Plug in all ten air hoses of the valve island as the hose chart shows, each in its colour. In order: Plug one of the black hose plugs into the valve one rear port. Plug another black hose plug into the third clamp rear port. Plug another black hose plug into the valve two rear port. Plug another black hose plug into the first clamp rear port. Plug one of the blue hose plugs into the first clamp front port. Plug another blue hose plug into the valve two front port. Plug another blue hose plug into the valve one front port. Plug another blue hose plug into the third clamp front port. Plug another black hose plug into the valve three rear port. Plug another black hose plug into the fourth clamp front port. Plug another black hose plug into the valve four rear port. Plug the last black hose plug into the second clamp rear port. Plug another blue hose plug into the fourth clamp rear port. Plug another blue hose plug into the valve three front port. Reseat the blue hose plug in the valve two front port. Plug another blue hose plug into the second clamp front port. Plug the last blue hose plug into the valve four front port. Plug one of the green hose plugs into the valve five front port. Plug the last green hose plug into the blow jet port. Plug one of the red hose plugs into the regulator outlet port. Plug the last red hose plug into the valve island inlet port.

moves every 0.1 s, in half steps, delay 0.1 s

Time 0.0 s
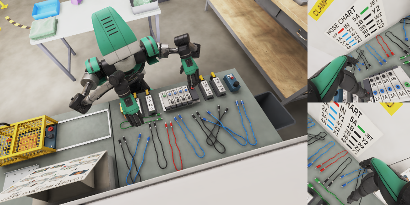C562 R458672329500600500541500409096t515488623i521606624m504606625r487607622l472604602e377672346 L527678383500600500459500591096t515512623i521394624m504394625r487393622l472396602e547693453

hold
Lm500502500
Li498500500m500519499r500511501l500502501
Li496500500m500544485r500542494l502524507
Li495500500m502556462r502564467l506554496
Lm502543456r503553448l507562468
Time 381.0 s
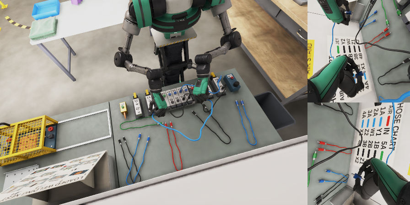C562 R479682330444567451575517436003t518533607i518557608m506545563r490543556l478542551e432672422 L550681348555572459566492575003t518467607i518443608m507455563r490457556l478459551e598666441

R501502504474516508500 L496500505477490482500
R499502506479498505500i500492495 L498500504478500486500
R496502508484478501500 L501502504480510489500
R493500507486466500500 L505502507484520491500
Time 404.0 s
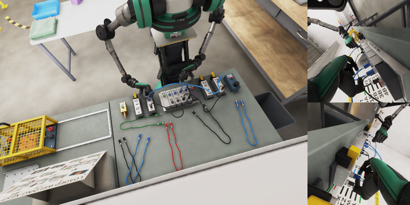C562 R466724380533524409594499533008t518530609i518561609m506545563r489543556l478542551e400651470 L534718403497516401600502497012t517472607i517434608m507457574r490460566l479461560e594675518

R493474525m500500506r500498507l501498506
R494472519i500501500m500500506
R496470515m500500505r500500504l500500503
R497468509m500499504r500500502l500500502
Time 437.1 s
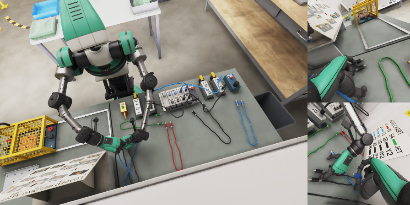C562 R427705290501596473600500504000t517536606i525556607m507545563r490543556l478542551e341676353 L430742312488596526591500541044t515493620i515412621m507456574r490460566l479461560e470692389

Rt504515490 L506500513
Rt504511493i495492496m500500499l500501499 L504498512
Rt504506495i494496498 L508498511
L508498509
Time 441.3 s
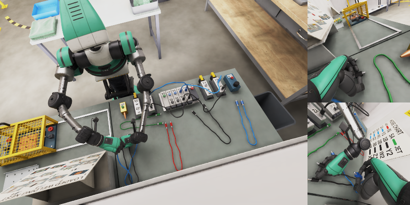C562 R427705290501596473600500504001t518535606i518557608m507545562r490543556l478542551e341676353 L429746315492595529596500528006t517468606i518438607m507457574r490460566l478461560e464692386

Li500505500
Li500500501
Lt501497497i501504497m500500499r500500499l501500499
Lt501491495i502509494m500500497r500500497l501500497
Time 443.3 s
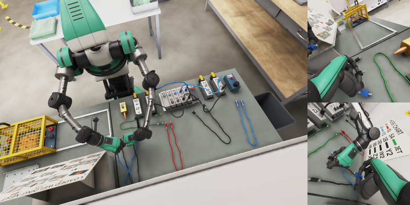C562 R427705290501596473600500504001t518535606i519557608m507545562r490543556l478542551e341676353 L441734314494598520596500527003t518466606i518442608m507455563r490457556l478458551e475688389

L565472489485502496500
L564470487485502496500t500494497
L561466487485504496500
L560462485485504496500
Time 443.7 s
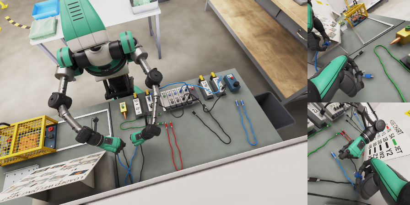C562 R427705290501596473600500504001t518535606i519557608m507545562r490543556l478542551e341676353 L454728311497599510597500526003t518466606i518442608m507455563r490457556l478458551e479685391

L557458484485504496500
L553454482484502494500
L546450482484502494500
L542444480482502495500
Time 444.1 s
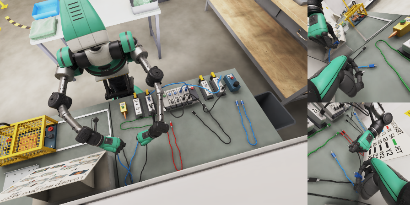C562 R427705290501596473600500504001t518535606i519557608m507545562r490543556l478542551e341676353 L465719307500600499597500524003t518466606i518442608m507455563r490457556l478458551e480679391

L535446483483504497500
L529450485485502496500
L520460486489502495500
L513470491493500497500
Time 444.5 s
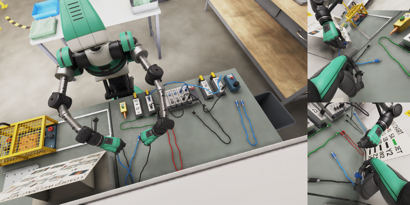C562 R427705290501596473600500504001t518535606i519557608m507545562r490543556l478542551e341676353 L471710303503599489598500522003t518466606i518442608m507455563r490457556l478458551e479674391

L505482494494500499500
L503492498497500499500
hold
hold
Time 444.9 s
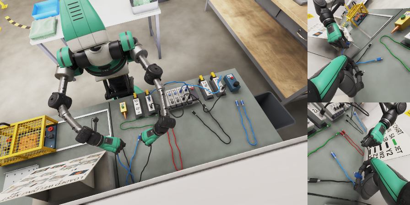C562 R427705290501596473600500504001t518535606i519557608m507545562r490543556l478542551e341676353 L472708302503599487598500522003t518466606i518442608m507455563r490457556l478458551e479672390

hold
Rt501507498i501492495
R499502503
R504514509500502500500
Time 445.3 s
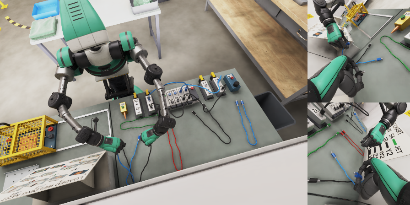C562 R427705290501596473600500504001t518535606i519557608m507545562r490543556l478542551e341676353 L472708302503599487598500522003t518466606i518442608m507455563r490457556l478458551e479672390

R507530517500504500500
R512548528503506501500
R518560533503508501500
R530562535502508499500
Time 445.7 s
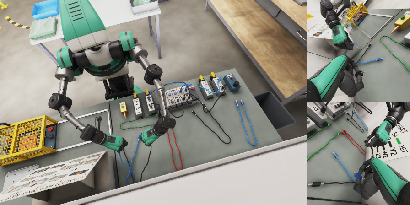C562 R429714295500597474600500500001t518535606i519557608m507545562r490543556l478542551e339681353 L472708302503599487598500522003t518466606i518442608m507455563r490457556l478458551e479672390

R534562532500510500500
R541560530500510500500
R545556530500510500500
R548552527500510500500
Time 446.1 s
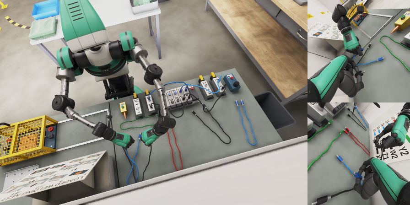C562 R437726301498597475600500494001t518535606i519557608m507545562r490543556l478542551e341686354 L472708302503599487598500522003t518466606i518442608m507455563r490457556l478458551e479672390

R553548527499512498500
R555544527499512498500
R560538527499510498500
R566532525500508500500
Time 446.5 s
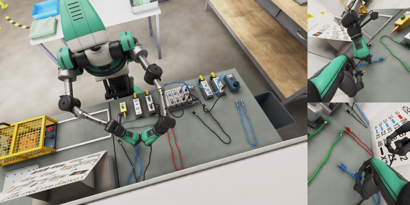C562 R448735306497597475599500486001t518535606i519557608m507545562r490543556l478542551e350690356 L472708302503599487598500522003t518466606i518442608m507455563r490457556l478458551e479672390

R568528521500508500500
R559528515498508501500t501509496i501490493
R545530508497508499500t501510495i502489492e550494519
R527528503499504498500t501512494i503487491
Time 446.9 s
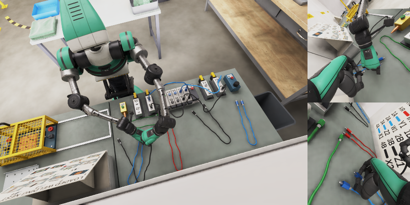C562 R460742309495597475598501481001t519535606i518557608m507545562r490543556l478542551e362690360 L472708302503599487598500522003t518466606i518442608m507455563r490457556l478458551e479672390

R512520499t501514494i503486491e517492507
R503514501t501515493i503485490
Lt501495498i502507495
hold
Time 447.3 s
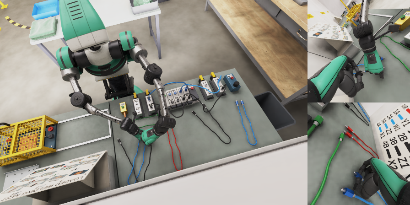C562 R461745309495597475598500480000t519535606i519557608m507545562r490543556l478542551e365689361 L472708302503599487598500522003t518466606i519442608m507455563r490457556l478458551e478672390

Ri503484489
hold
hold
hold
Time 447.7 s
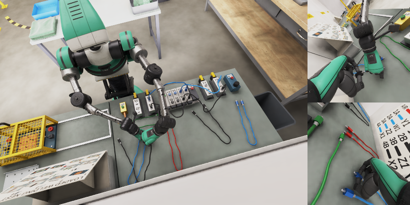C562 R461745309495597475598500480000t519535606i519557608m507545562r490543556l478542551e365689361 L472708302503599487598500522003t518466606i519442607m507455563r490457556l478458551e478672390

Rt501514493i503485490
R500502500t500507497i501492496
Rt500499500i500499500
R500502500i500501500
R500498500t500498500i500502500
R500494500t500498500i500502499
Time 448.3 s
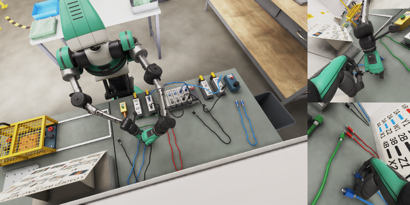C562 R461745309495597475598500480003t519534607i518558609m507545562r490543556l478542551e365690361 L472708302503599487598500522003t518466606i519442607m507455563r490457556l478458551e478672390

R500486500t500497499i500503499
R496470501t499493500i499508499m500499505r500499502l500500502
R494460502t499495501i499506500m500498507r500498506l501498505e486478487
R494470502t499498500m500498508r500498504l501497506
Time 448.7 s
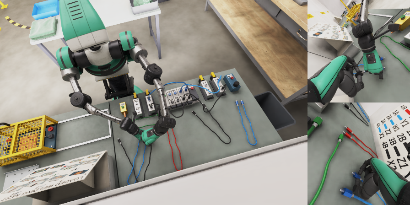C562 R461741309496597475598499480010t518529606i518564607m507544564r490543557l478542552e363687360 L472708302503599487598500522003t518466606i519442607m507455563r490457556l478458551e478672390

Rm500499507r500498507l500498503
Rm500500505l500500502
Rr500499505l500500502
Rr500500502
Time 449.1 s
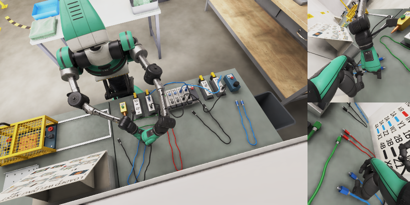C562 R461739309495597475598500480011t518528606i517566608m507543573r490540564l478540557e363686359 L472708302503599487598500522003t518466606i519442607m507455563r490457556l478458551e478672390

R490494502500496500500t499494501i499506500m500500501r500500501
R473488507498488501500t499489502i499511500l500500501
R450484508498480501500t498486505i498516505
R432482511500472500500t497485511i498514512l501499501
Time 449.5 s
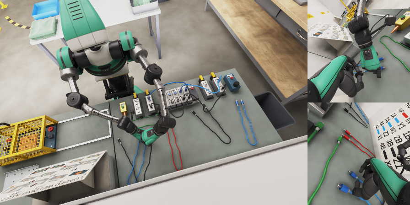C562 R457737310496596474599500485022t517521608i516573608m507543574r490540566l478540558e356686357 L472708302503599487598500522003t518466606i519442607m507455563r490457556l478458551e478672390

R419484510501466502500t498489511i499509511
R418486508501464502500t498494508e418504487
R420492507501464502500i500502503
R423498505501464502500t501500500i500502501
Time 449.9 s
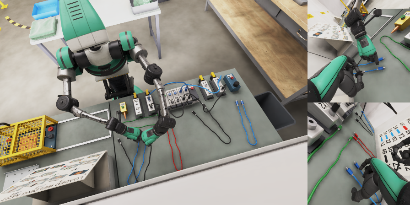C562 R442734312502596473600500508041t514508619i515585620m507543574r490540566l479539559e339688354 L472708302503599487598500522003t518466606i519442607m507455563r490457556l478458551e478672390

R425504501503462501500t501499501
R426506498503462501500
R430508497502466499500
R440510498500470500500t500499500
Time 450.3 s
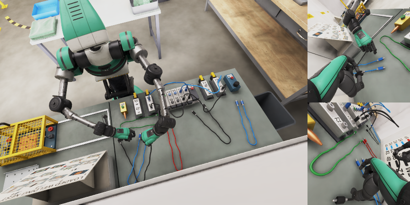C562 R428735312508596475595500533043t515507620i515587621m507543574r490540566l479539559e328691355 L472708302503599487598500522003t518466606i519442607m507455563r490457556l478458551e478672390

R453510496501476502500e480502502
R468508496501482502500
R481504496501490502500
hold
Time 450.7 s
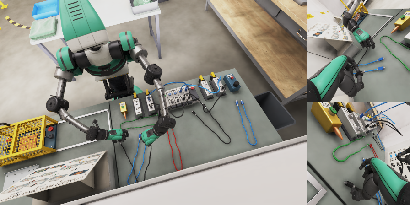C562 R419737311512596476588500547044t515506620i515587621m507543574r490540566l479539559e325691355 L472708302503599487598500522003t518466606i519442607m507455563r490457556l478458551e479672390

hold
hold
R500500500
R500504500
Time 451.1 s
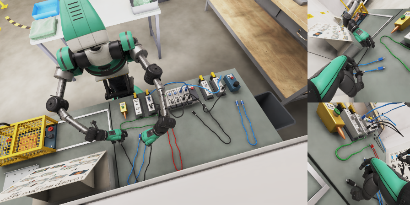C562 R419737311512597477588501547044t515506620i515587621m507543574r490540566l479539559e325691355 L472708302503599487598500522003t518466606i519442607m507455563r490457556l478458551e479672390

R502510499
R502512499
R502512499
R502510499
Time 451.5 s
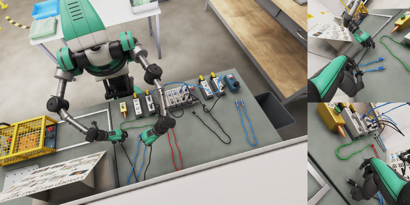C562 R419739311512597477588501547044t515506620i515587621m507543574r490540566l479539559e326692355 L472708302503599487598500522003t518466606i519442607m507455563r490457556l478458551e479672390

R503512501
R501512502
R501512502
R504506502
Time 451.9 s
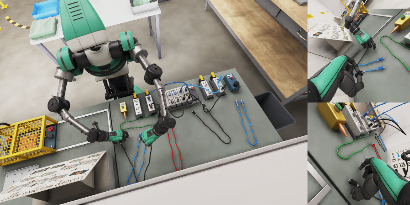C562 R419741311512597477588501547044t515506620i515587621m507543574r490540566l479539559e326693356 L472708302503599487598500522003t518466606i519442607m507455563r490457556l478458551e479672390

R508502504
R510500508 Lt501494497
R510498508
R510498508
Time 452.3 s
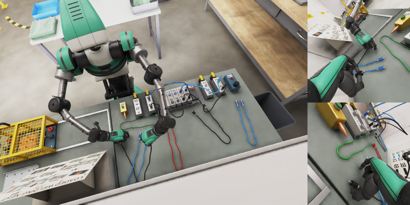C562 R421742311512597477588501547044t515506620i515587621m507543574r490540566l479539559e327694356 L472708302503599487598500522003t518466606i519442607m507455563r490457556l478458551e479672390

R512498506
R512500506
R511500505
R511500505
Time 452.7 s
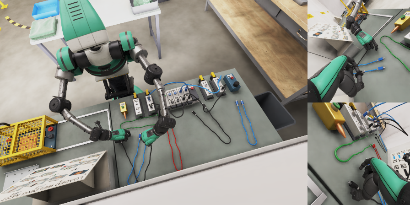C562 R423742313512597477588501547044t515506620i515587621m507543574r490540566l479539559e329694356 L472708302503599487598500522003t518466606i519442607m507455563r490457556l478458551e479672390

R511498505
R512498506
R512498506
R512498506
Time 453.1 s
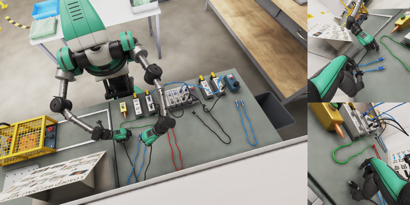C562 R425742314512597477588501547044t515506620i515587621m507543574r490540566l479539559e330694355 L472708302503599487598500522003t518466606i519442607m507455563r490457556l478458551e479672390

R512498506
R512500506
R512500506
R511500505
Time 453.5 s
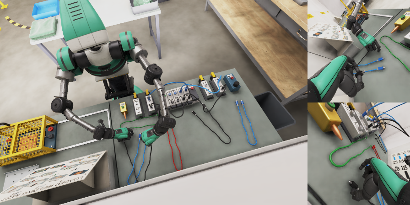C562 R428742315512597477588501547044t515506620i515587621m507543574r490540566l479539559e332694355 L472708302503599487598500522003t518466606i519442607m507455563r490457556l478458551e479672390

R512498506
R512498506
R512500506
R511500505e509494499
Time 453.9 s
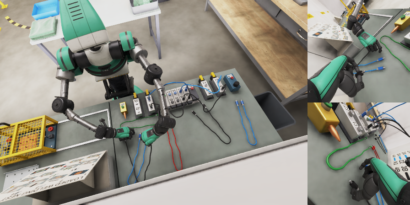C562 R430742316512597477588501547044t515506620i515587621m507543574r490540566l479539559e333694355 L472708302503599487598500522003t518466606i519442607m507455563r490457556l478458551e479672390

R511500505
R512498504
R512500504
R512498504
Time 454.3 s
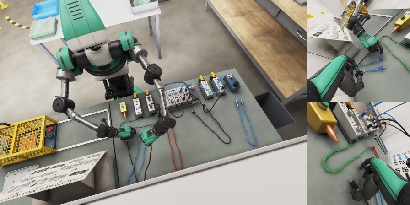C562 R433742317512597477588501547044t515506620i515587621m507543574r490540566l479539559e335693355 L472708302503599487598500522003t518466606i519442607m507455563r490457556l478458551e478672390

R511498505
R511498505
R511500505
R512500504
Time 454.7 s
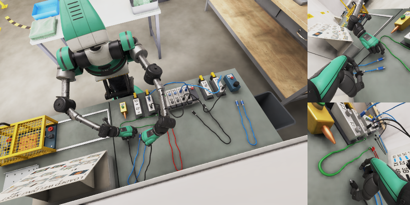C562 R435742317512597477588501547044t515506620i515587621m507543574r490540566l479539559e337693355 L472708302503599487598500522003t518466606i519442607m507455563r490457556l478458551e478672390

R512500504
R512498504
R511498505
R509498503
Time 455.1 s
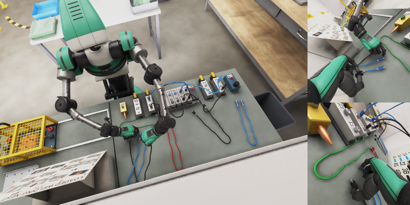C562 R437742318512597477588501547044t515506620i515587621m507543574r490540566l479539559e339693355 L472708302503599487598500522003t518466606i519442607m507455563r490457556l478458551e478672390

R507500503
hold
hold
hold
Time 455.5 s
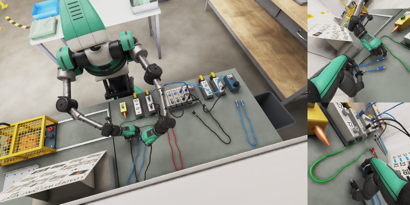C562 R438742318512597477588501547044t515506620i515587621m507543574r490540566l479539559e340693356 L472708302503599487598500522003t518466606i519442607m507455563r490457556l478458551e478672390

R497488499t500503495i500496493
R497476499t501510487i501490487
R502476499500510500500t501512487i501489488
R509486499500522500500t501511491i501490493
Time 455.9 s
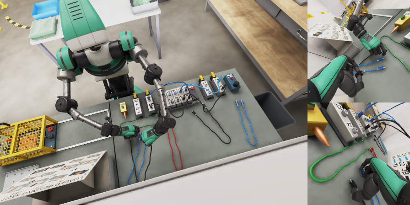C562 R438739318512596477588501547033t516513612i516579611m507543574r490540566l479539559e339692355 L472708302503599487598500522003t518466606i519442607m507455563r490457556l478458551e478672390

R518494495500530500500t501509496i501490498
R525496490499532498500t502510499i501495500e509486496
R534500489499534498500t501508500i500495500
R534502489499534498500t500499500i500499499
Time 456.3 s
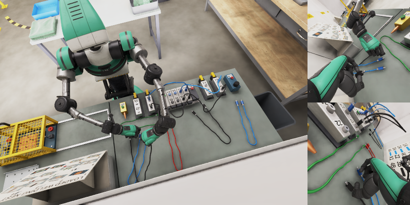C562 R442738317507596475596500528016t517525606i517569608m507543574r490540566l479539559e341690355 L472708302503599487598500522003t518466606i519442607m507455563r490457556l478458551e478672390

R532502490502534499500t499500499i501493498m500500498r500500498l500501499
R529502492500532500500t500499500i500498500m500501500r500500501l500500501
R521506495500530500500t500502500r500500501l500500501
R516506499499526498500t500502499i500498500m500500501r500500501l500500501
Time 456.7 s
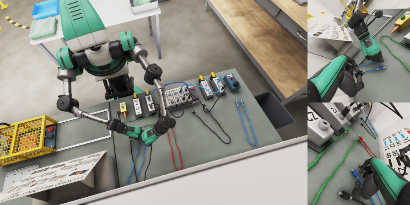C562 R448739315501597474600500505013t517526606i518565607m507543573r490540566l479539559e346689355 L472708302503599487598500522003t518466606i519442607m507455563r490457556l478458551e478672390

R509506499499520498500t501508497i501492497m500500498r500500497l500500498
R507504500497512499500t500501500i500499500m499500500r500500499l500500499
R504502499498506501500i499503501m500500501r500500501l500500501
Rt500497502i499505502m500500502r500500502l500500501
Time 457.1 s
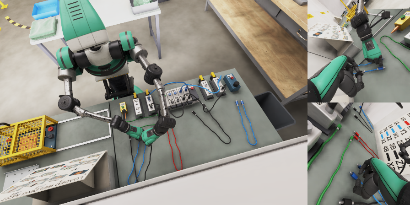C562 R450740314499596474600500493007t517530605i518562606m506544573r490540565l479539558e348688355 L472708302503599487598500522003t518466606i519442607m507455563r490457556l478458551e478672390

hold
hold
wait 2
R497498499
hold
